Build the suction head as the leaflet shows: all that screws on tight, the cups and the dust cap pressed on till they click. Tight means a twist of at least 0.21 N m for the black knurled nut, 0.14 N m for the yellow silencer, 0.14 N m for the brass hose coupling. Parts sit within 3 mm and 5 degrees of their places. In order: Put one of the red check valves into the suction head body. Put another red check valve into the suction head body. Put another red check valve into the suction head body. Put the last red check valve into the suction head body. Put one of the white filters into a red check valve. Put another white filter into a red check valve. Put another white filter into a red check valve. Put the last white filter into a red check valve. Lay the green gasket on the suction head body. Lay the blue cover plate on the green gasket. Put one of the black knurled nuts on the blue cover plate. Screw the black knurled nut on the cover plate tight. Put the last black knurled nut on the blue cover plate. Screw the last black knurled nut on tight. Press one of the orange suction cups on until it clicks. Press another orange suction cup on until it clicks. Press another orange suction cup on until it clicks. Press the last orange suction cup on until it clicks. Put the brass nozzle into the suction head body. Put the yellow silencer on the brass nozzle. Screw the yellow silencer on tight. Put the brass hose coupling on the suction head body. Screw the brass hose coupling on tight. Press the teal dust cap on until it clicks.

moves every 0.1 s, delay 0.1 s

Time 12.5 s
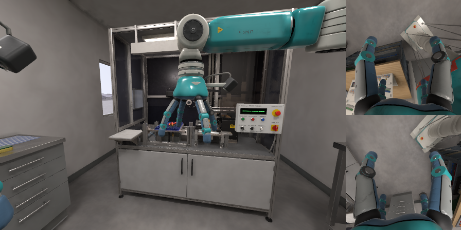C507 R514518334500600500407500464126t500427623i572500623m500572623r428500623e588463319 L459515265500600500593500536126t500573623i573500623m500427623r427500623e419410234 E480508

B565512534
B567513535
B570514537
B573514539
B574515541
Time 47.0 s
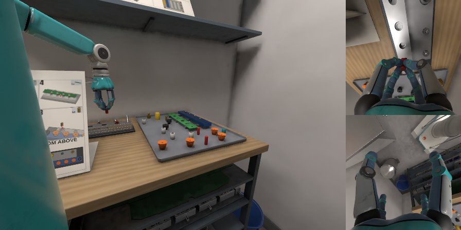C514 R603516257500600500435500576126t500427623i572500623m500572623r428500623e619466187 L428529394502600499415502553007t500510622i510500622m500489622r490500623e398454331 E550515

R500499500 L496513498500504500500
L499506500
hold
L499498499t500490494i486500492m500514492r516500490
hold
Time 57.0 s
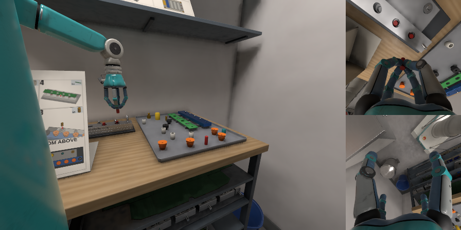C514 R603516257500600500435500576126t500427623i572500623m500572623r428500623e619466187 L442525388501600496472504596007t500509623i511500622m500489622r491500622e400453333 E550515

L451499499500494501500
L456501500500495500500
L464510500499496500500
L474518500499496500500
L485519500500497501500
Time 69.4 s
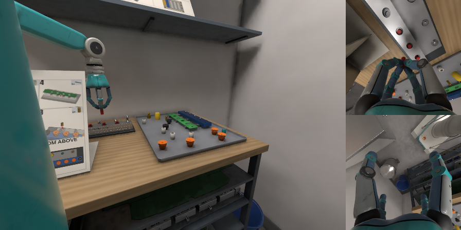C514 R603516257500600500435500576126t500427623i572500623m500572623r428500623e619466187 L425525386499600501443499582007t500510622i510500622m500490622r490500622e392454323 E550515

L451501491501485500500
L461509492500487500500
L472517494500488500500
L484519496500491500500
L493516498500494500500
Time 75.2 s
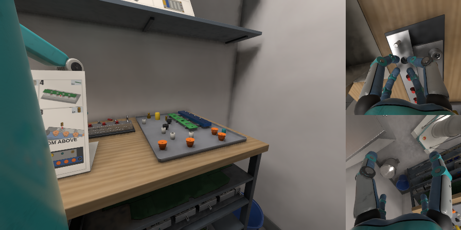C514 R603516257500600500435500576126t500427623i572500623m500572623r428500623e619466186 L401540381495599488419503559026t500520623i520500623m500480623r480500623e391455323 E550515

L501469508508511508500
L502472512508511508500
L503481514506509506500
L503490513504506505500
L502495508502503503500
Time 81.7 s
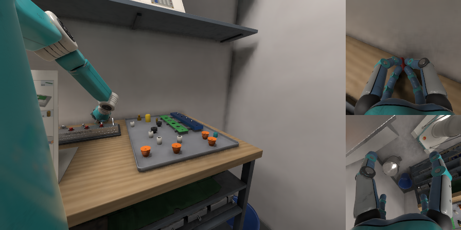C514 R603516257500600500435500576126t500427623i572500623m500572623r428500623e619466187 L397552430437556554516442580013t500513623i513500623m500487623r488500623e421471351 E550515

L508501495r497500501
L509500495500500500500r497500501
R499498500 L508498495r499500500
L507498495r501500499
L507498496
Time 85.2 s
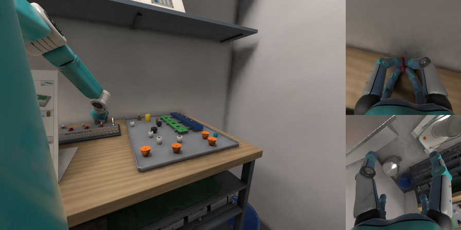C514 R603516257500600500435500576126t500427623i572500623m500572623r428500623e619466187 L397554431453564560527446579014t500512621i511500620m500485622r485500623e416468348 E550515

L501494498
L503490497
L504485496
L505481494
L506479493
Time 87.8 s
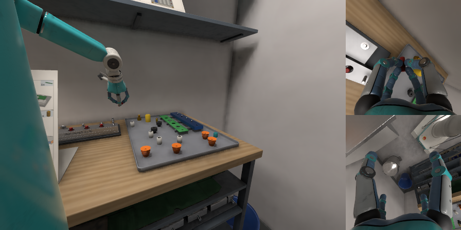C514 R603516257500600500435500576126t500427623i572500623m500572623r428500623e619466187 L438526416486586550465449579013t500512621i511500620m500485622r485500622e403454336 E550515

L538498487496491485500
L538498487496492485500
L537498487496492485500
L537499485495491485500
L536498483495491486500
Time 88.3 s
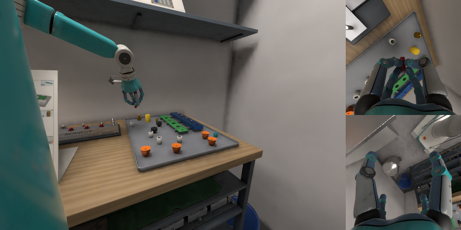C514 R603516257500600500435500576126t500427623i572500623m500572623r428500623e619466187 L459526409504590543440468573013t500512621i511500620m500485622r485500622e407454339 E550515

L535498482494491486500
L534498480494491486500
L533498478494491486500
L532499476493492486500e507497503
L530502475493492486500
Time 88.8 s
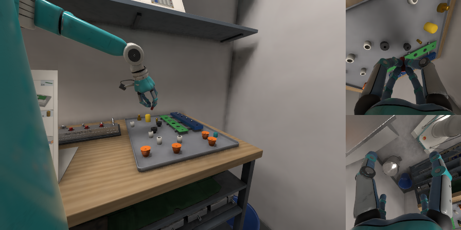C514 R603516257500600500435500576126t500427623i572500623m500572623r428500623e619466187 L480526399521591536422493563013t500512621i511500620m500485622r485500622e410454341 E550515

L527509476493491486500
L522519477492491487500
L517527481491492487500
L511530486491493488500
L505526491493494491500
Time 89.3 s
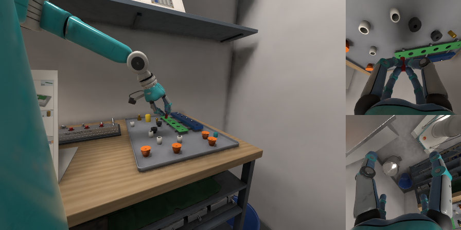C514 R603516257500600500435500576126t500427623i572500623m500572623r428500623e619466187 L494534386539588528415522548013t500512621i511500620m500485622r485500622e414455344 E550515

L501517496496496494500
L499508499498498497500
hold
hold
hold
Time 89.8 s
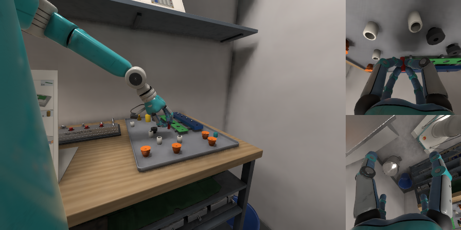C514 R603516257500600500435500576126t500427623i572500623m500572623r428500623e619466187 L496543384546586524415534540013t500512621i511500620m500485622r485500622e416457346 E550515

L500503500501500498500
L500509500501500496500
L499513499501501495500
L499513499501501495500
L499510499501500496500
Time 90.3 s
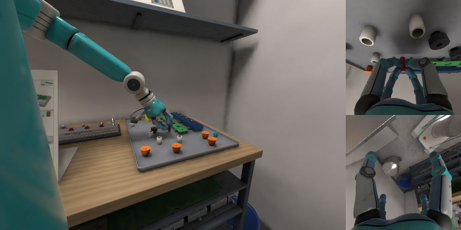C514 R603516257500600500435500576126t500427623i572500623m500572623r428500623e619466187 L496547384550583525417538541013t500512621i511500620m500485622r485500622e416459346 E550515

L499507499
L500505500500500499500
L500504500
hold
hold
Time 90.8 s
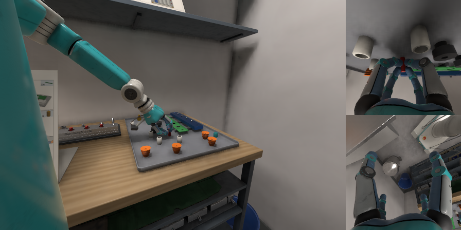C514 R603516257500600500435500576126t500427623i572500623m500572623r428500623e619466187 L496552384553581525419541541013t500512621i511500620m500485622r485500622e417461347 E550515

hold
hold
hold
Lt500501500i501500500m500504498r505500498
Lt500506502i506500502m500499500r499500500
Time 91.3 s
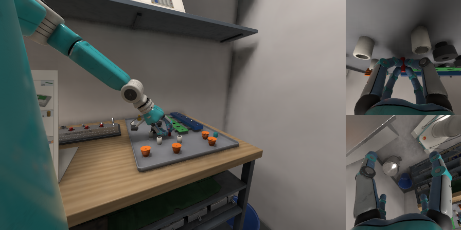C514 R603516257500600500435500576126t500427623i572500623m500572623r428500623e619466187 L496552384553581525419541541013t500512621i511500620m500485622r486500622e417461347 E550515

L499499500t500510502i512500503m500492501r492500501
Lt500511502i512500503m500491501r490500501
Lm500492501
Li505500500
Lt500501500m500498500
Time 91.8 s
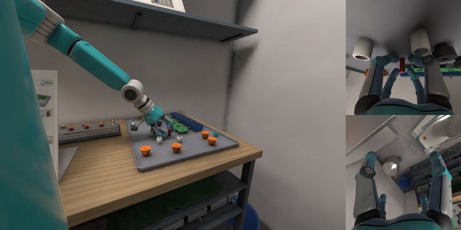C514 R603516257500600500435500576126t500427623i572500623m500572623r428500623e619466187 L496552384553581525418541541033t500524623i522500623m500477623r477500623e417461347 E550515

hold
hold
hold
L499497499
hold
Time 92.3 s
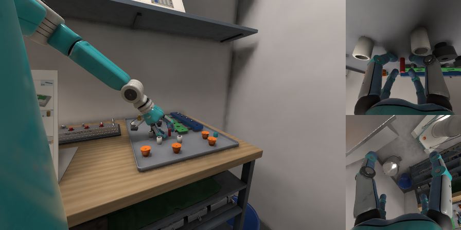C514 R603516257500600500435500576126t500427623i572500623m500572623r428500623e619466187 L496552384553581525418540541036t500525623i525500623m500475623r475500624e417461347 E550515

L500496500
hold
L499495500
L499492499
L499487499
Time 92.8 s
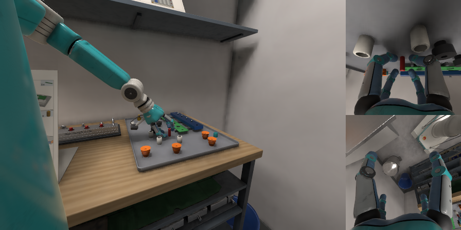C514 R603516257500600500435500576126t500427623i572500623m500572623r428500623e619466187 L496551384553581525418541541036t500525623i525500623m500475623r475500624e417460347 E550515

L500480499
L500478499
L499481499
L499487500
L500493500
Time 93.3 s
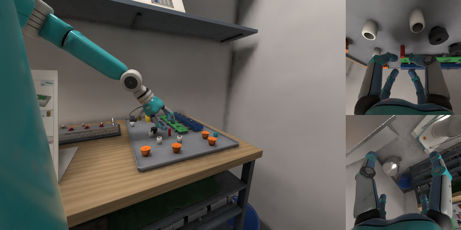C514 R603516257500600500435500576126t500427623i572500623m500572623r428500623e619466187 L496542384553581525418541541036t500525623i525500623m500475623r475500624e413457344 E550515

hold
hold
hold
L500498500499502505500
L502498501498504511500
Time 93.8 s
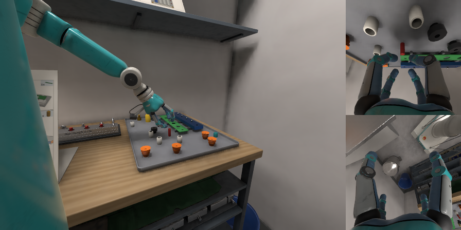C514 R603516257500600500435500576126t500427623i572500623m500572623r428500623e619466187 L496541384553581525418541541036t500525623i525500623m500475623r475500624e413457344 E550515

L504498501497505513500
L503498501497505514500e517497508
L503497500497505514500
L503497500496506514500
L503498501495506514500
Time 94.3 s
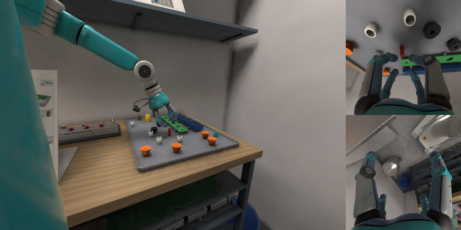C514 R603516257500600500435500576126t500427623i572500623m500572623r428500623e619466187 L497541384534592517415523547036t500525623i525500623m500475623r475500624e421456348 E550515

L504498501495506514500
L504498500495506514500
L504498500495506514500
L503498500495505512500
L502498500496504510500
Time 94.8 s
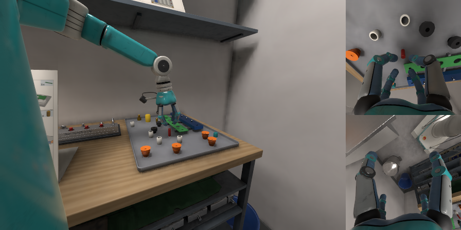C514 R603516257500600500435500576126t500427623i572500623m500572623r428500623e619466187 L499541385510599504417506556036t500525623i525500623m500475623r475500624e434457353 E550515

L501498500498503506500
hold
hold
hold
L499505499t500495500i496500500m500505500r506500500
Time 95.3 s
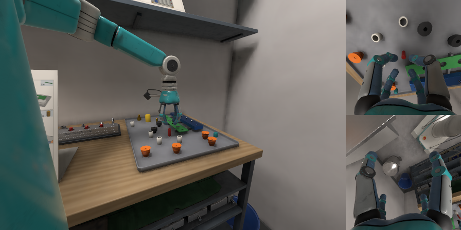C514 R603516257500600500435500576126t500427623i572500623m500572623r428500623e619466187 L499540385500600500419500559036t500525623i525500623m500475623r475500624e440458354 E550515

L498511500e504502501
L498514500t500495500i496500500m500505500
L499513499t500498499i498500499m500503499r504500498
L499511499t500494497i492500497m500509496r509500496
L500508500t500495500i496500500m500505500r504500500
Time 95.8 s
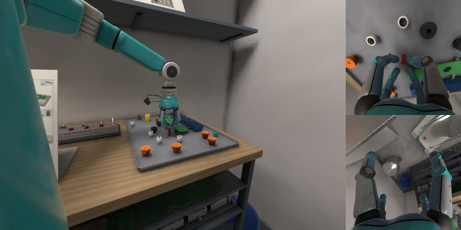C514 R603516257500600500435500576126t500427623i572500623m500572623r428500623e619466187 L499547385500600500419500559025t500519623i521500623m500480623r481500623e441459355 E550515

L500504500t500497501r502500501
Lt500498502i499500502m500501502r501500502
Lt500496501i497500501m500504501r504500501
Lt500495500i496500500m500505500r505500500
Lt500495500i495500500m500505500r505500500
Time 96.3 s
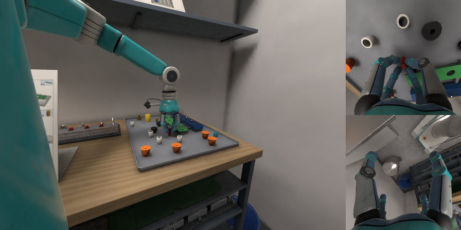C514 R603516257500600500435500576126t500427623i572500623m500572623r428500623e619466187 L499549385500600500419500559014t500513624i516500623m500486624r486500623e442461355 E550515

L500497499t500499500i495500500m500502500
L500493499t500498499i498500500m500503499r502500499
L499488499t500494496i494500496m500510495r508500495
L499479500t500490494i489500493m500515491r513500492
L499472500t500492496i491500495m500512493r511500494
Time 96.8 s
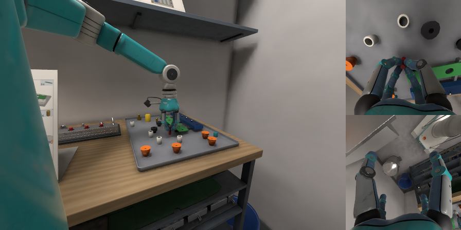C514 R603516257500600500435500576126t500427623i572500623m500572623r428500623e619466187 L499547385500600500419500559008t500510623i512500623m500489624r490500623e441460355 E550515

L499474499t500492496i491500495m500512493
L499482499r511500494
L500490499
hold
hold
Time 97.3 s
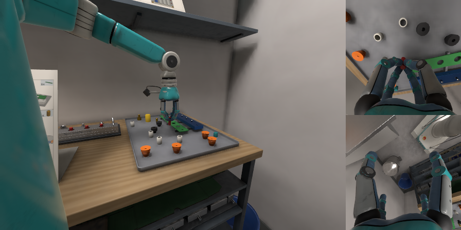C514 R603516257500600500435500576126t500427623i572500623m500572623r428500623e619466187 L499537385500600500419500559007t500510623i511500622m500489623r490500623e439456354 E550515

hold
L497492500
L494485500
L486479499
L477476498
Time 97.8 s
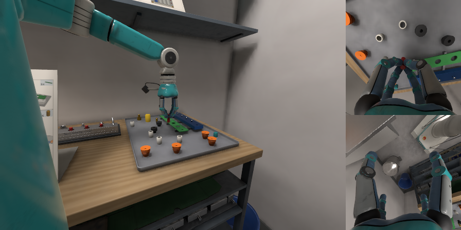C514 R603516257500600500435500576126t500427623i572500623m500572623r428500623e619466187 L497533385500600500419500559007t500510623i511500622m500489623r490500623e437455353 E550515

R499498499 L471480498e474491490
L472486498e476493490
L479492499
L486495500
L493497500
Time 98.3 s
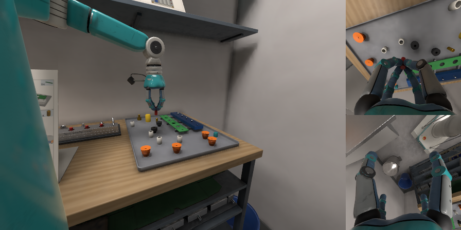C514 R603516257500600500435500576126t500427623i572500623m500572623r428500623e619466187 L484526384501600500419500559007t500510623i511500622m500489623r490500623e425452348 E550515

L498498499
hold
hold
B499500501
B491500501
B477500502
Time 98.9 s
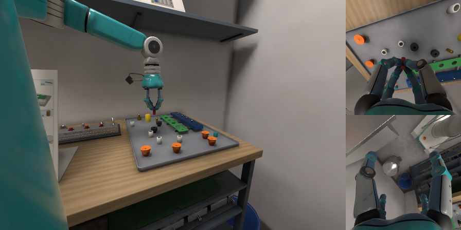C514 R603516257500600500435500576126t500427623i572500623m500572623r428500623e619466186 L483526384500600500419500559007t500510623i511500622m500489623r490500623e423452348 E550515

B466500502
L495496496500500499500 B465500501
B474500502
L504501503 B488500502
hold
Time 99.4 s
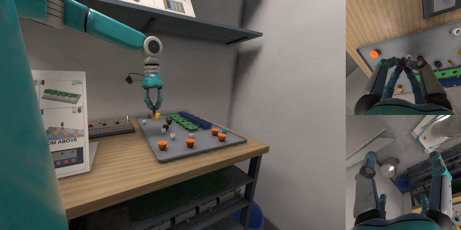C514 R603515257500600500435500576126t500427623i572500623m500572623r428500623e620466187 L483525384501600500419501559007t500510623i511500622m500489623r490500623e425452349 E550515

hold
hold
hold
hold
hold
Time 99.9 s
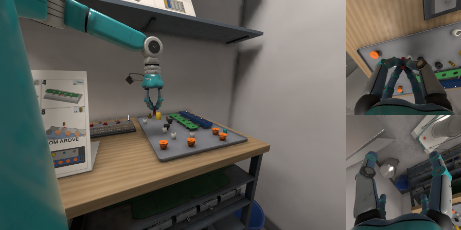C514 R603516257500600500435500576126t500427623i572500623m500572623r428500623e620466187 L484525384501600500419501559007t500510623i511500622m500489623r490500623e424452348 E550515

hold
hold
R499498499 L488498499
L476498499
L461497499
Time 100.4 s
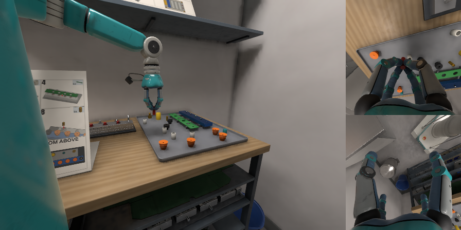C514 R603516257500600500435500576126t500427623i572500623m500572623r428500623e619466187 L482526384501600499419501559007t500510623i511500622m500489623r490500623e422452347 E550515

L450497499
L445498498499500499500t500491495i492501496m500513493
L445498498
L445498499
L445498499
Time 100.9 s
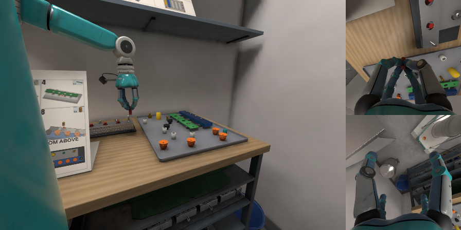C514 R603516257500600500435500576126t500427623i572500623m500572623r428500623e619466187 L456525383502600498419503559007t500510623i511500622m500489623r490500623e404453336 E550515

L446498499
L446498499e477506475
L446498499499500500500
L446499498
L447499498
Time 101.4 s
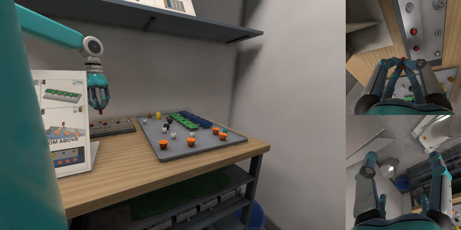C514 R603516257500600500435500576126t500427623i572500623m500572623r428500623e619466187 L426525383503600498419503559007t500510623i511500622m500489623r490500623e390455322 E550515

L451500499500500499500
L461508499
L471517499
L483519500
L493515500
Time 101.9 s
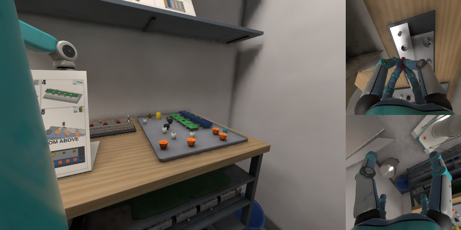C514 R603516257500600500435500576126t500427623i572500623m500572623r428500623e619466187 L403529382504600497419505559007t500510623i511500622m500489623r490500623e386456315 E550515

L499508500
hold
hold
hold
hold
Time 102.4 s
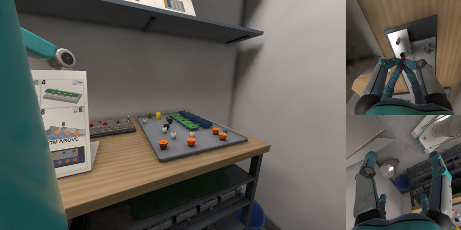C514 R603516257500600500435500576126t500427623i572500623m500572623r428500623e619466187 L401534382504600497419504559007t500510623i511500622m500489623r490500623e386456316 E550515

hold
hold
hold
L500504500e500504502
L501510500
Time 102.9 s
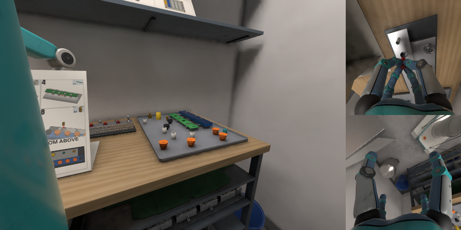C514 R603516257500600500435500576126t500427623i572500623m500572623r428500623e619466187 L401534382504600498419504559007t500510623i511500622m500489623r490500623e386456316 E550515

L501511500
L500510500
L499509500
L499510500i493501496r511501494
L500509500
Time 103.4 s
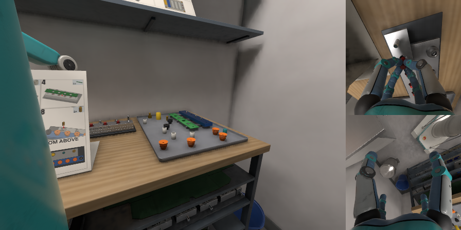C514 R603516257500600500435500576126t500427623i572500623m500572623r428500623e619466187 L402540382503600498419504559007t500510623i511500622m500489623r490500623e387458318 E550515

L500508500
L500504499
hold
hold
hold
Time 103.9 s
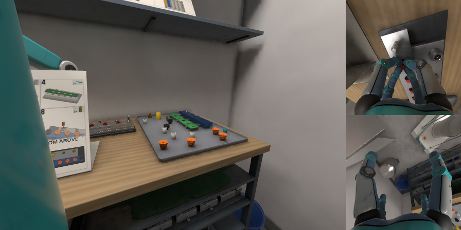C514 R603516257500600500435500576126t500427623i572500623m500572623r428500623e619466187 L402544382503600498419504559007t500510623i511500622m500489623r490500623e388458320 E550515

Lt500495498i496500499m500507497r506500498
Lt500501500i499500500m500501500r501500500
Lt500502500i501500500m500499500r499500500
Lt500503499i503500499m500497499r497500499
Lt500503499i504500499m500496499r496500499
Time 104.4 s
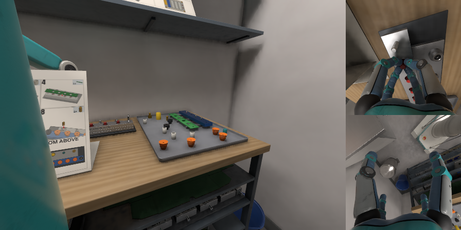C514 R603516257500600500435500576126t500427623i572500623m500572623r428500623e619466187 L402544382503600498419504559010t500512623i512500623m500488624r489500624e388458320 E550515

Lt500507500i508500500m500492500r492500500
Li506500501
Li503500501m500496500
Lt500502500i501500501
hold
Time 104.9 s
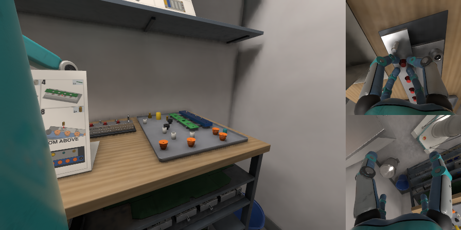C514 R603516257500600500435500576126t500427623i572500623m500572623r428500623e619466187 L402544382503600498419504559025t500519623i519500623m500481623r481500623e388458320 E550515

hold
L499498500
hold
L500498500
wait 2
L500498500
L500494500
L500486500
L501476500499498500500
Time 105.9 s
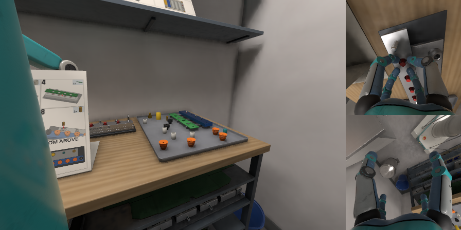C514 R603516257500600500435500576126t500427623i572500623m500572623r428500623e619466187 L402543382503600498419504559025t500520623i520500623m500481623r481500623e388458319 E550515

L503465500499494500500
L509462503500491500500
L517468506500491501500
L528479509500491501500t500502500i502500500m500498500r498500500
L538490510500489500500
